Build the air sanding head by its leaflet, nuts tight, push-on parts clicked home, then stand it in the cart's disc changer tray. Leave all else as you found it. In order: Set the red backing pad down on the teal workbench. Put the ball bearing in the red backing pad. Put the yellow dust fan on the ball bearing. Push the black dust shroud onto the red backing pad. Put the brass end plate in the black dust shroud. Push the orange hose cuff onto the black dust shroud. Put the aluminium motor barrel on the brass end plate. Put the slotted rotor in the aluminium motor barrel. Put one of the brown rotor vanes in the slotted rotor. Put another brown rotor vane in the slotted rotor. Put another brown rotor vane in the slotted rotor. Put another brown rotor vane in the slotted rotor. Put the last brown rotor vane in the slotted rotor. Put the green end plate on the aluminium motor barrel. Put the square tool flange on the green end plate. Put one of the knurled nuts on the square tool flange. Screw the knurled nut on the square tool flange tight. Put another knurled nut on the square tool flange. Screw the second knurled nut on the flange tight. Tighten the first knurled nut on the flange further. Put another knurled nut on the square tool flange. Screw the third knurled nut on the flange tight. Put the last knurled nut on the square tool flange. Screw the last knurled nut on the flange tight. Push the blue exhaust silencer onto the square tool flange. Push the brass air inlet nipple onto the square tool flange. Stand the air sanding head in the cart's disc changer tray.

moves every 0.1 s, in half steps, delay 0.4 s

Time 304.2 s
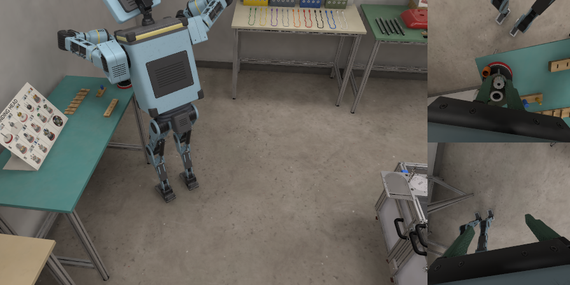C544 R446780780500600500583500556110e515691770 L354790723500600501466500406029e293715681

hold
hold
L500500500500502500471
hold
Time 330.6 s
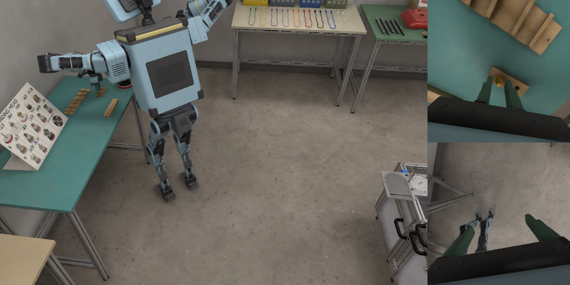C544 R446780780500600500583500556110e515691770 L309813696499600500482500598021e281724634

hold
L500476500
L501452503
L515432511500498500500
L530420520498496499500
L549418530498494499500
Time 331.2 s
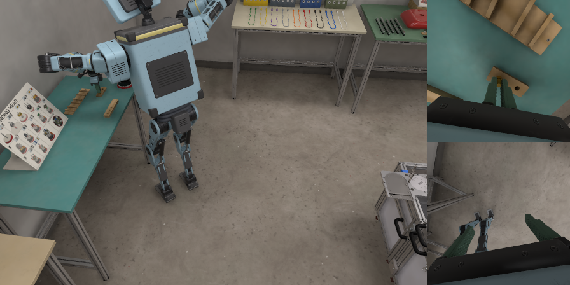C544 R446780780500600500583500556110e515691770 L309812696499600499482500598010e281723633

L563424538500494500500e502460557
L569426541500492500500e508456571
L572428543500492500500e512456576
L576442548500492500500e518464586
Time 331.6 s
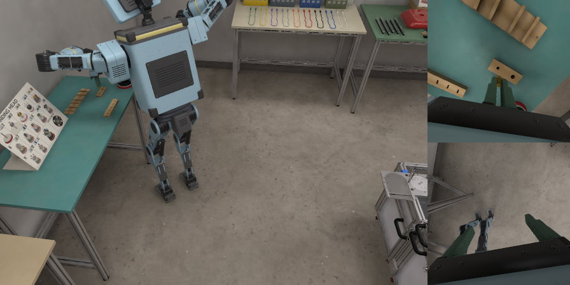C544 R446780780500600500583500556110e515691770 L313797699500600500479500598010e281718636

L581454551501492498500e527464594
L581476551499492497500
L576496548500492500500
L556520534500494500500
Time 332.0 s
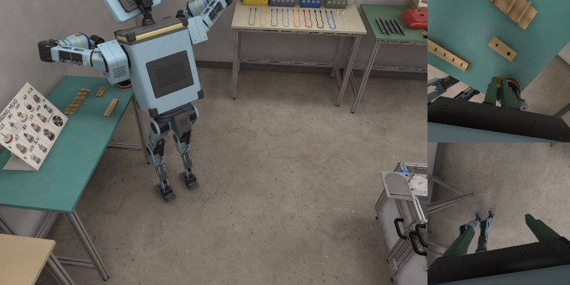C544 R446780780500600500583500555110e515691770 L328781709499600500474500597010e283708653

L531530518501496498500
L510522506
hold
L500502500
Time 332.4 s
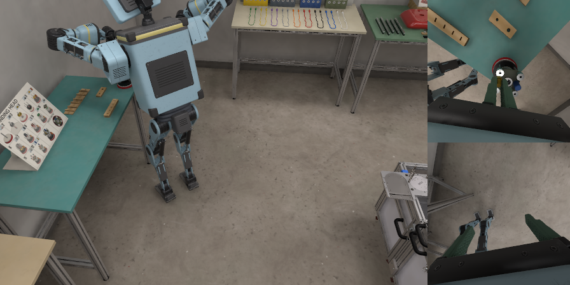C544 R446780780500600500583500556110e515691770 L345777720499600499468500595010e290706672

hold
L500500500
hold
hold
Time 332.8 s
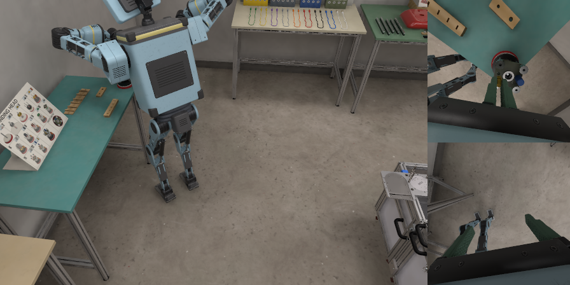C544 R446780780500600500583500556110e515691770 L347781721500600500467500594010e290708674

L498500499
hold
hold
hold
L500502500
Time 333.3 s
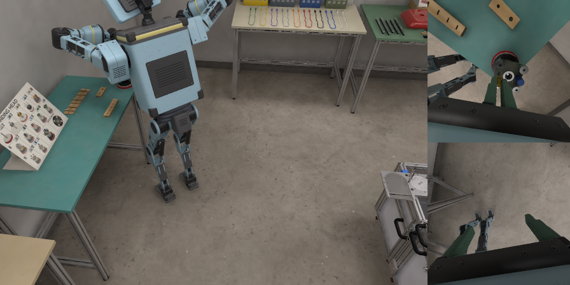C544 R446780780500600500583500556110e515691770 L347781721500600500467500594010e290708673

L500506500
L500510500
L500512500
L500512500
L500512500
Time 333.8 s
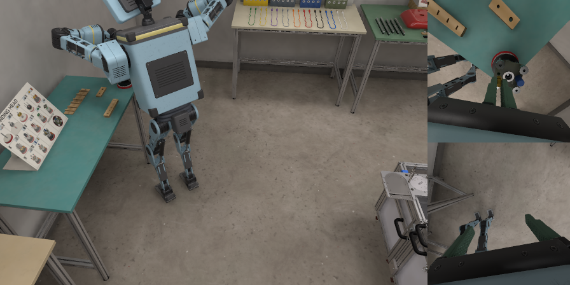C544 R446780780500600500583500556110e515691770 L347782721500600500467500594010e290708673

L502510501
L502510501
L500512500
L500512500
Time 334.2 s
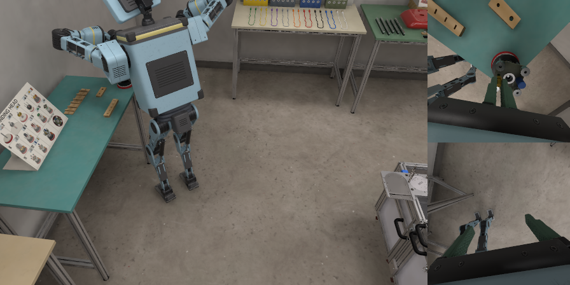C544 R446780780500600500583500556110e515691770 L347784721500600500467500594010e290710674

L501510498
L500508500
hold
L500502500
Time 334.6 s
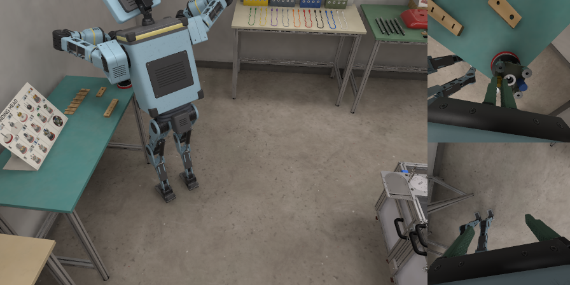C544 R446780780500600500583500556110e515691770 L347787721500600500467500594010e290711675

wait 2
L500504500
L500510500e502498504
L500514500
L500520500
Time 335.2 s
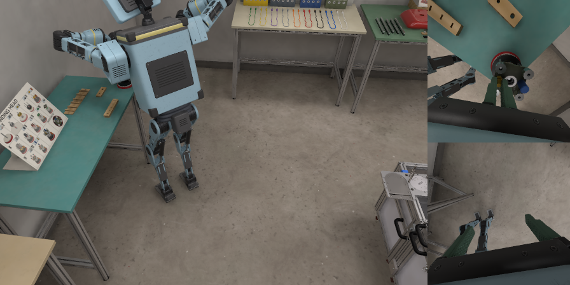C544 R446780780500600500583500556110e515691770 L347788721500600500467500594010e290712675

L500524500
L498526499
L498524499500500500500
hold
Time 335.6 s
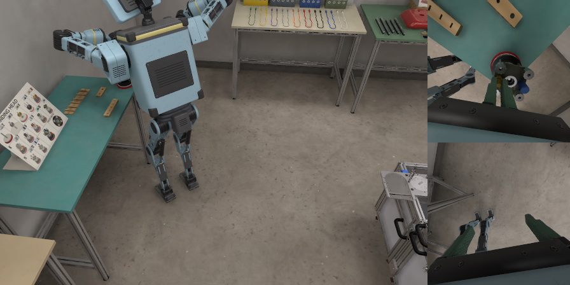C544 R446780780500600500583500556110e515691770 L347789721500600500467500594010e291711675

hold
L498510499
L498496499498500499510
L498494499
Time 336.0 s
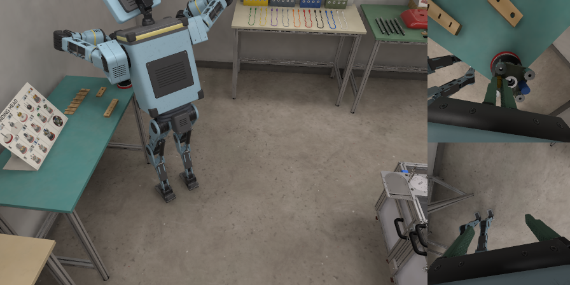C544 R446780780500600500583500556110e515691770 L347789721500600501467499594010e291712675

hold
hold
L500496500
L500480500
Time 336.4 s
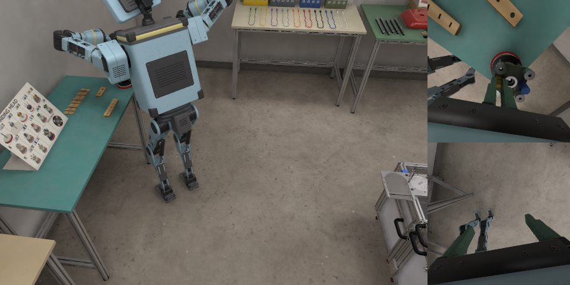C544 R446780780500600500583500555110e515691770 L347789721500600500467500594020e290712675

L499462502500498500500
L498454503500490500500
L499458506500480500500
L498480508500472500500
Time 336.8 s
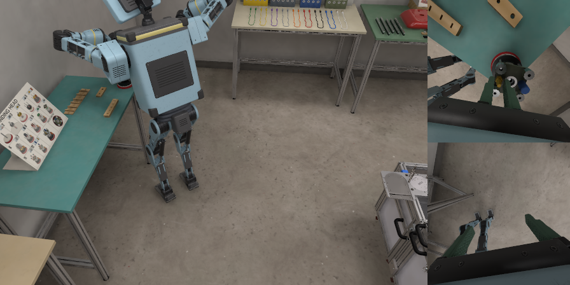C544 R446780780500600500583500556110e515691770 L347788721500600500467500594020e290710674

L497500510500466500540e504492505
L497508510500464500540
L496508511500466500540
L497508510500466500540
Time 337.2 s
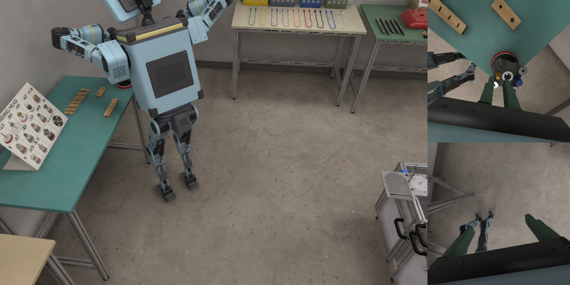C544 R446780780500600500583500556110e515691770 L347779722500600500458500591020e290707673

L497508510500466500540
L497508510500464500540
L497508510500466500530
L495508509500468500500
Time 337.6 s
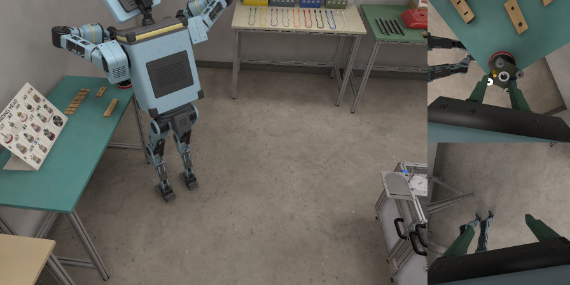C544 R446780780500600500583500556110e515691770 L346780724500600500436500577058e291707674

L496508507500470500500
L499506506500476500500
L500504504500484500500
L498502503500492500500
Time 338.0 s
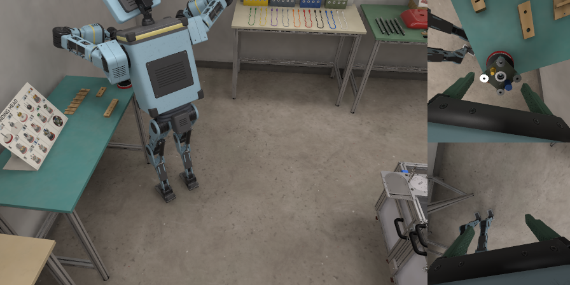C544 R446780780500600500583500556110e515691770 L345782726500600500418500558110e291708675

hold
L500500500
hold
hold
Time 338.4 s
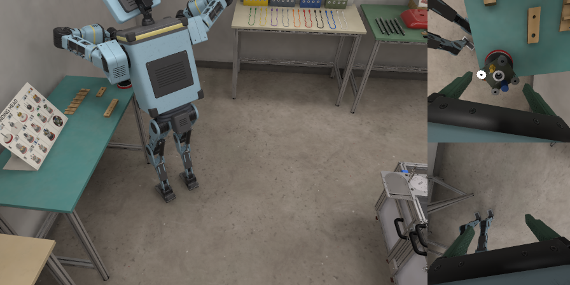C544 R446780780500600500583500556110e515691770 L345783727500600500410500544110e292708676

hold
hold
L503502499
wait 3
L500518500e505502507
L500536500
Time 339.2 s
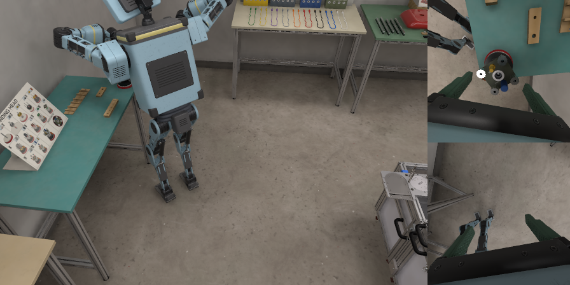C544 R446780780500600500583500556110e515691770 L345783727500600500410500544110e292708676

L500542500501500503500
L500534500
L498520499
hold
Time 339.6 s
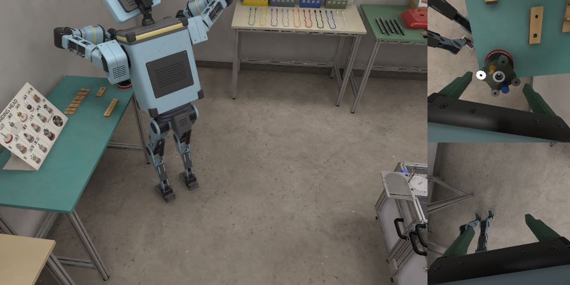C544 R446780780500600500583500556110e515691770 L345787727500600500410500544110e292709677

hold
L500500500500500500460
L500500500500500500460
L500500500500500500460
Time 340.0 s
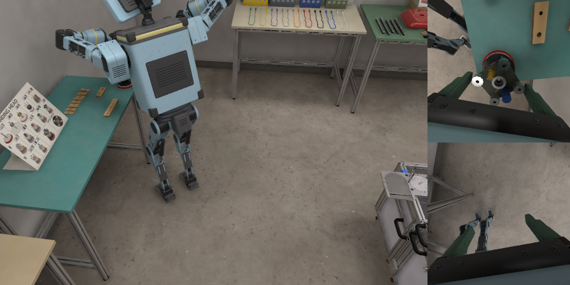C544 R446780780500600500583500556110e515691770 L345792727499600500410499544110e292712678

L500500500500500500460
L500500500500500500460
hold
hold
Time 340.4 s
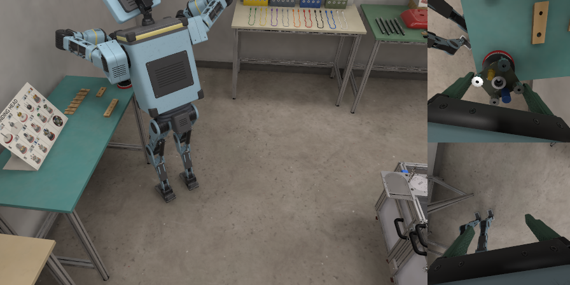C544 R446780780500600500583500556110e515691770 L345792727499600500410499543103e292712678

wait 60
L500480500
L498460499500498500500
L484440491500492500500
L466442474500484500500
L444460457500476500500
L429482446500468500500e464488406
L422494442500466500500
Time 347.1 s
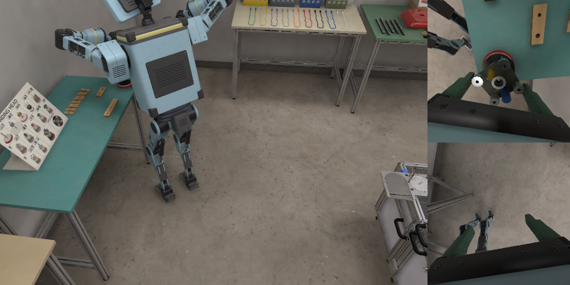C544 R446780780500600500583500555110e515691770 L344787727499600500409499542103e291709676

L424494443500466500500
L427494442500466500500
L427492442500466500500
L431492447500470500500
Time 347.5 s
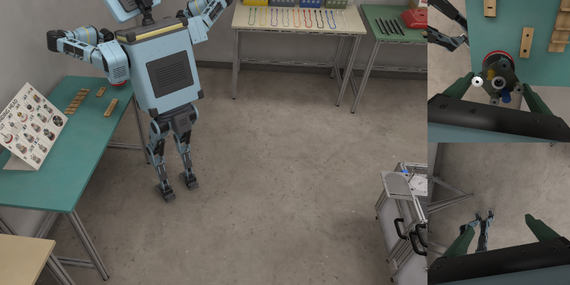C544 R446780780500600500583500556110e515691770 L332781717500600500403500524103e285707657

L437494453500472500500e501506418
L452494463500478500500e503504437
L466492474500484500500
L483494486
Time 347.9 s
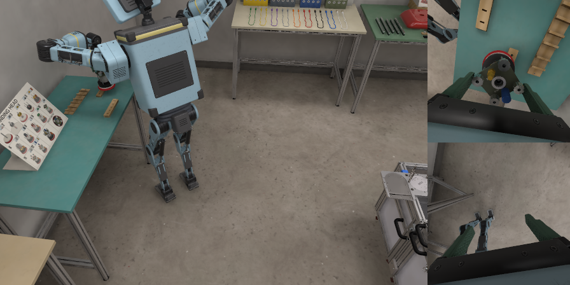C544 R446780780500600500583500556110e515691770 L316781704500600500400500499103e282711635

hold
hold
hold
B499500500
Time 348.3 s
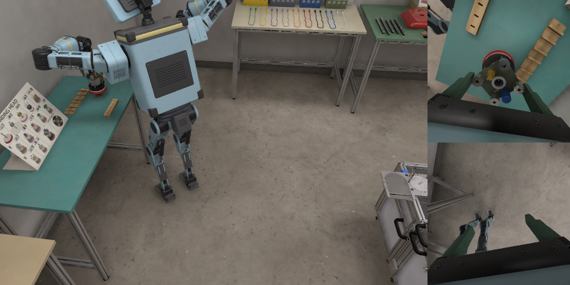C544 R446780780500600500583500555110e515691770 L306781696500600500401500484103e282713625

L500494500 B493500500
B481500500
B468500500
B456500500
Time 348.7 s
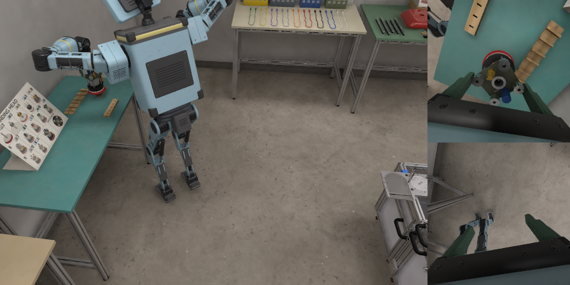C544 R446780780500600500583500556110e515691770 L306781696500600500401500484103e282713625

B447500500
B441500500
B438500500
B436500500
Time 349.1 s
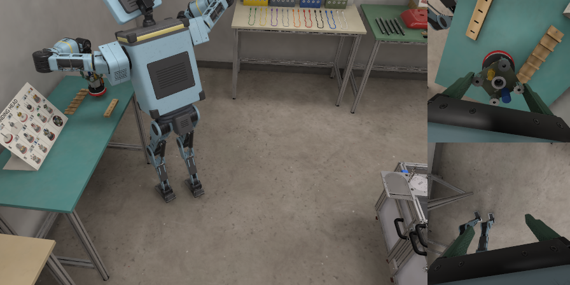C544 R451780773500600499583500555110e522691760 L311782689500600500401500484103e289713615

B437500500
B441500500
B448500500
B457500501
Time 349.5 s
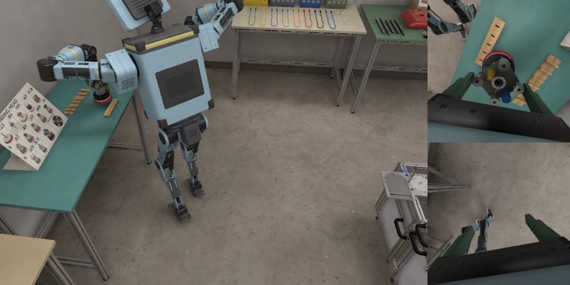C544 R466780751500600500583500556110e536691738 L325781667500600500401500484103e304713593

B468500501
B479500500
hold
B499500498
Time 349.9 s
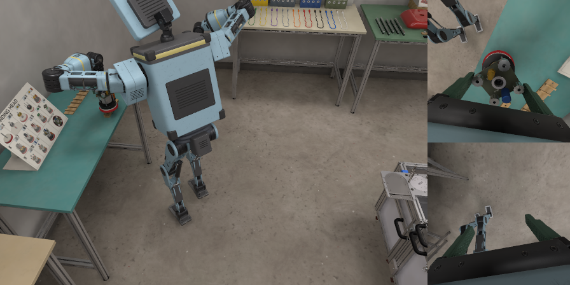C544 R480779730500600500583500556110e549691719 L340781646500600500401500484103e317713573

B501500494
B500500490
B500500485
B499500481
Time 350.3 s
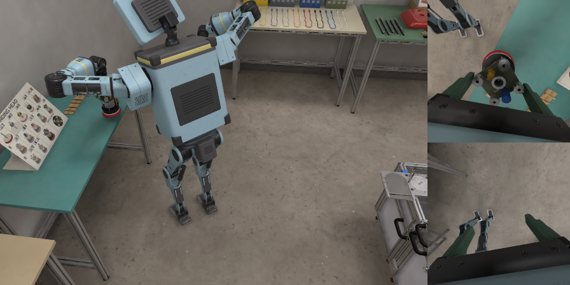C544 R484779723500600500583500556110e552691714 L344781639500600500401500484103e320713569

B499500477
B500500473
B500500469
B500500465
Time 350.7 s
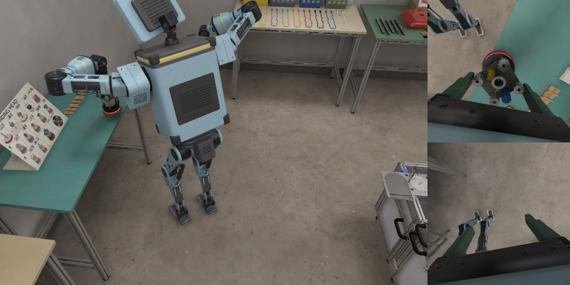C544 R487780723500600500585500553110e557691710 L345781644500600500401500487103e318713575

B500500461
B500500458
B500500454
B500500450
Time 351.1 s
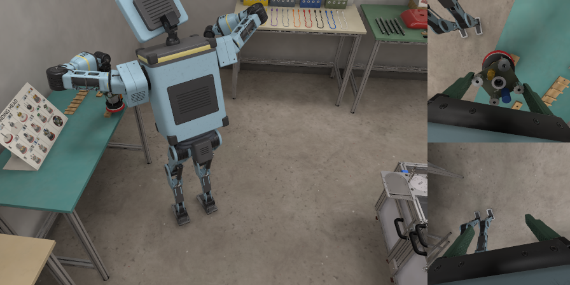C544 R497780720500600500589500545110e566691701 L348781654500600500400500496103e316713588

B500500446
B500500443
B500500440
B500500437
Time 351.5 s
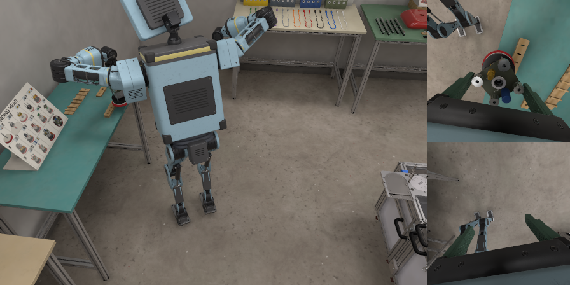C544 R511780714500600500594500533110e577691685 L355781668500600500400500509103e314713608

B500500435
B500500431
B500500428
B500500426
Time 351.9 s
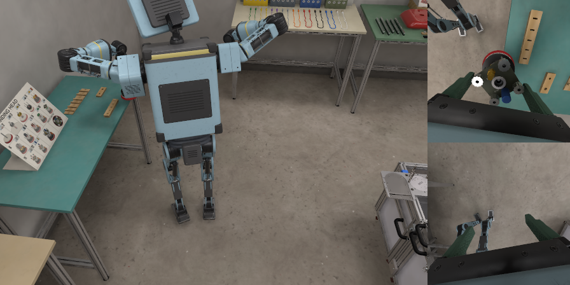C544 R529780704500600500599500516110e589691663 L367781686500600500403500526103e317713634

B500500425
B500500422
B500500420
B500500419
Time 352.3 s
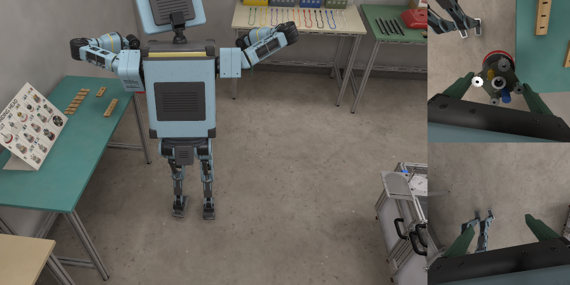C544 R548780687500600500600500495110e598691634 L385781703500600500411500546103e325713664

B500500417
B500500415
B500500414
B500500413
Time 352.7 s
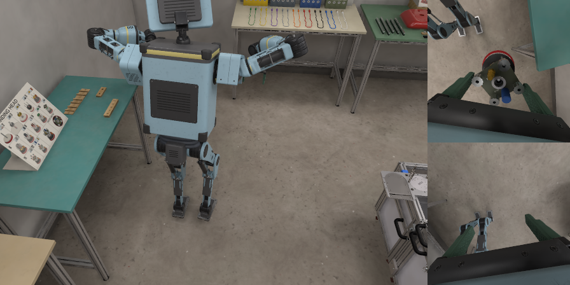C544 R564780664500600500596500472110e600691601 L410781718500600500424500565103e342713694

B500500412
B500500412
B500500412
B500500412
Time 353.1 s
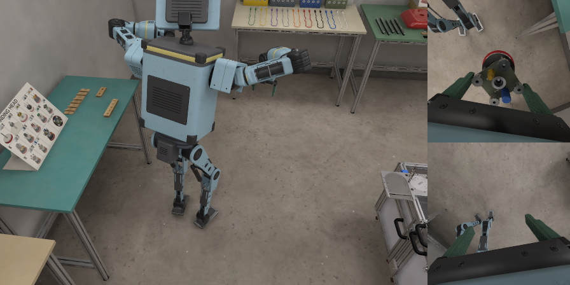C544 R575780636500600500586500448110e594691565 L439781727500600500443500582103e368713721

B500500413
B500500411
B500500412
B500500413
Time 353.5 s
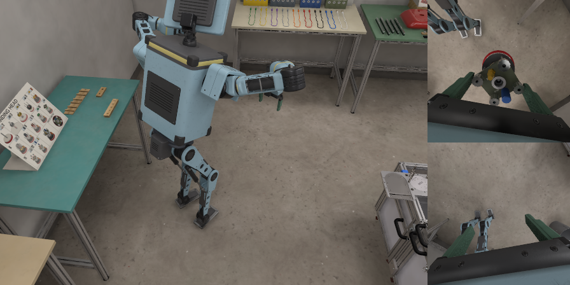C544 R578780605500600500569500428110e578691531 L471781728500600500467500594103e401713741

B500500416
B500500416
B500500417
B500500418
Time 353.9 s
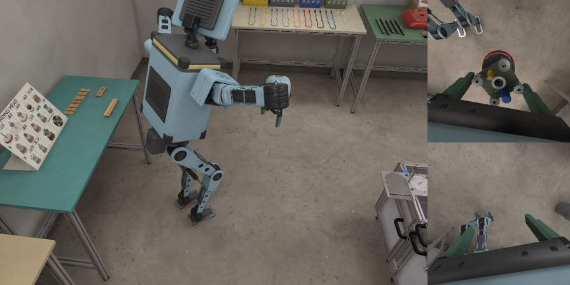C544 R573780574500600500548500412110e553691503 L503781721500600500493500600103e438713752

B500500421
B500500423
B500500425
B500500426
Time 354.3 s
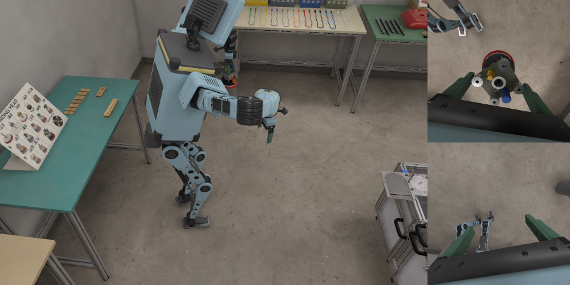C544 R561780547500600500524500403110e524691483 L530781707500600500518500598103e475713753

B500500428
B500500432
B500500435
B500500438
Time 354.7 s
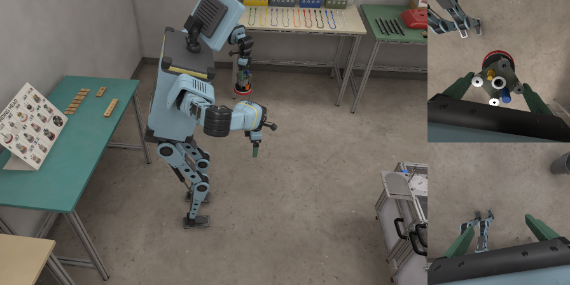C544 R544780525500600500501500400110e494691472 L550781688500600500540500591103e507713746

B500500440
B500500443
B500500447
B500500450
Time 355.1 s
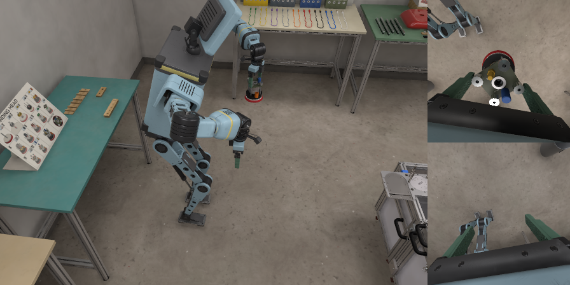C544 R525780510500600500481500402110e467691468 L565781668500600500558500581103e533713734

B500500454
B500500458
B500500462
B500500466
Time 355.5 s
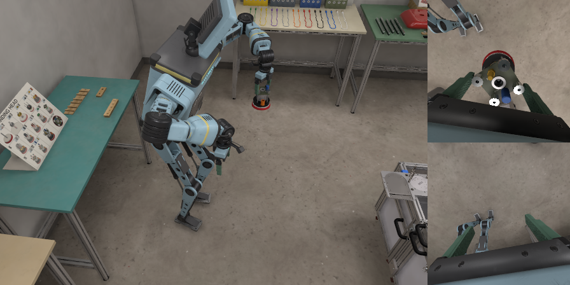C544 R508780500500600500465500406110e444691469 L573781650500600500571500571103e553713720

B500500470
B500500474
B500500478
B500500483
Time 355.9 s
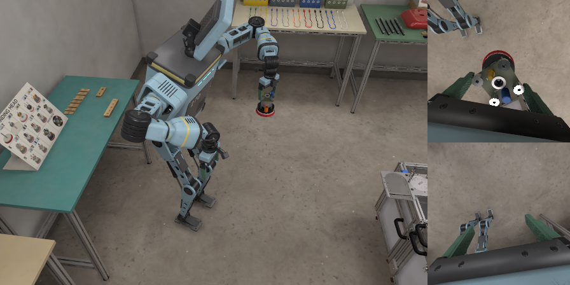C544 R494780495500600500453500412110e427691471 L578781635500600500579500561103e565713708

B500500487
B500500490
B500500494
B501500498
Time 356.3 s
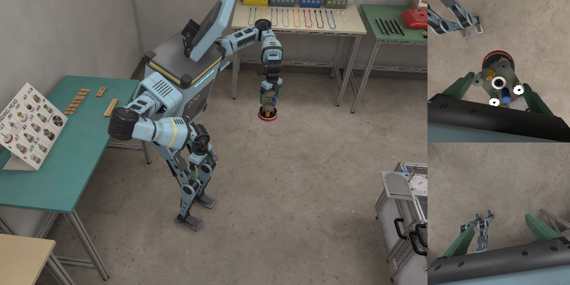C544 R486780493500600500447500415110e418691474 L579781627500600500583500555103e572713701

B505500500
B511500501
B518500500
B525500500
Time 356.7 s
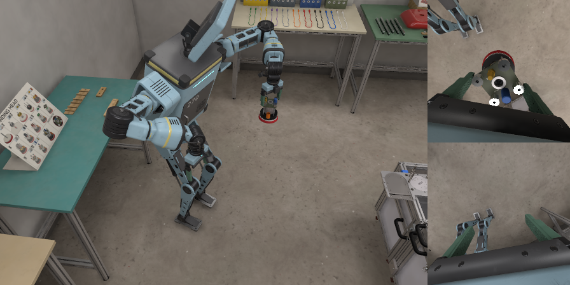C544 R483780492500600500445500417110e416691475 L580781624500600500585500553103e574713698

B531500500
B536500500
B542500500
B547500500
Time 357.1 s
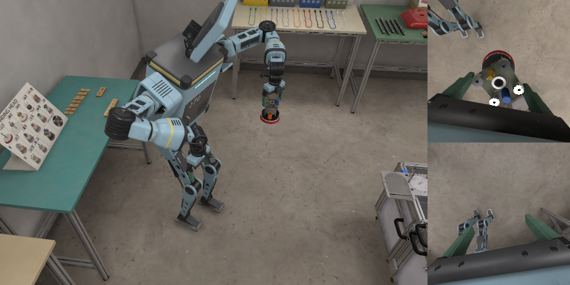C544 R487780489500600500445500417110e422691471 L584781621500600500585500553103e580713695

B552500500
B556500500
B560500500
B563500500
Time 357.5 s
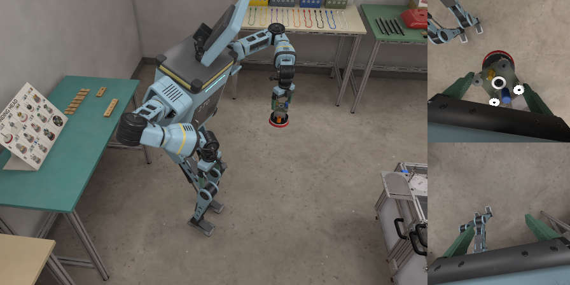C544 R501780480500600500445500417110e436691461 L598781612500600500585500553103e594713685

B566500499
B569500499
B571500500
B573500500
